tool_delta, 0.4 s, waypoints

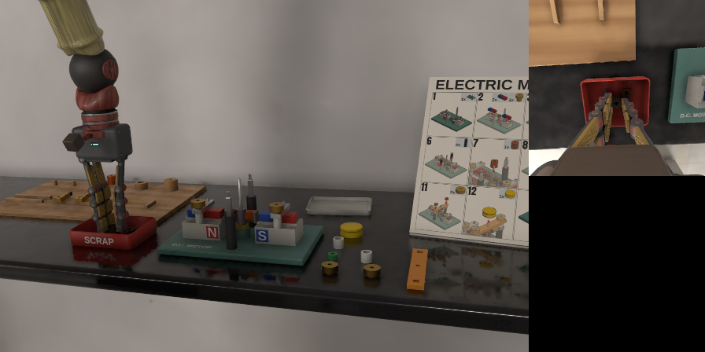R -299 338 1013, 0 100 0, 95 0 -31, 19. Camera 376, -1 26 97, 100 5 0

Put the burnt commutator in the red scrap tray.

R500500500500500500514
